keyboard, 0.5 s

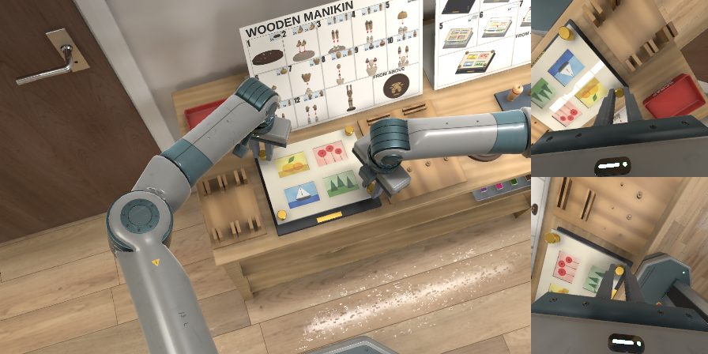R 186 1172 408, 1 100 0, 56 -1 -83, 21. L -64 1171 499, 0 100 0, -96 0 27, 21. Base. Camera 1233, -5 94 35, 100 5 0

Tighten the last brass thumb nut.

R> z15 L> w1 z15
